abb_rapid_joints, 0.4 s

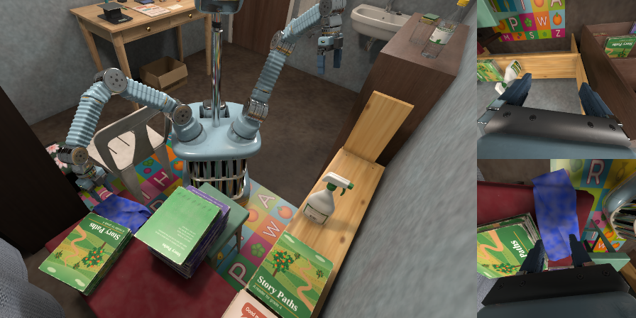R joints 58 26 28 90 -18 58 -84, 459 -501 580, 12 19 -97, -85 53 0, 49. L joints -4 -27 -3 74 -33 110 10, 206 452 1010, 29 17 -94, -50 87 0, 94. Torso joints 253. Camera 1108 -86 1476, -66 14 -73, 14 99 7
T_ROB_R: MoveAbsJ [58.2,25.5,28.3,89.7,-18.3,58.4,-84.3], vmax, fine, tool0;
T_ROB_R: g_MoveTo 49.1;
T_ROB_L: MoveAbsJ [-4.2,-26.8,-3.1,73.8,-33.3,110.4,9.8], vmax, fine, tool0;
T_ROB_L: g_MoveTo 94.0;
Set_torso [252.7];

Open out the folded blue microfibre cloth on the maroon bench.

T_ROB_R: MoveAbsJ [50.2,28.8,28.6,92.4,-17.4,52.2,-73.2], vmax, fine, tool0;
